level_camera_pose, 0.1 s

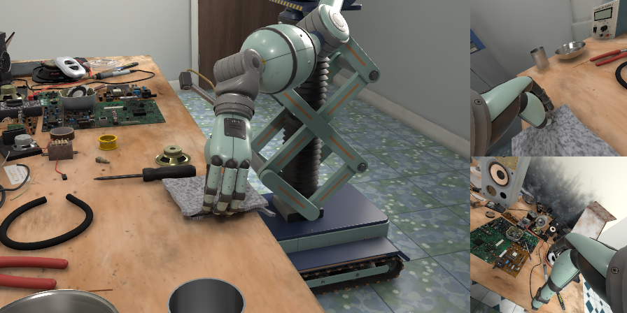R -218 127 1421, 0 100 0, -95 0 -30, 96, tips 15 -12 123, 21 106 124, 4 106 125, -13 107 122. L -30 374 668, -22 97 -11, -16 7 98, 10, tips 15 -34 124, 21 -59 125, 4 -61 126, -14 -63 123. Camera 404, 1 41 91, 100 -2 0
R445532605500600500405500470096t500500500i500500500m500500500r500500500 L493593417478597489484507598010t500500500i500500500m500500500r500500500

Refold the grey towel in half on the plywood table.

L493593416477597489483507598037t500513499i500485500m500489499r500493500
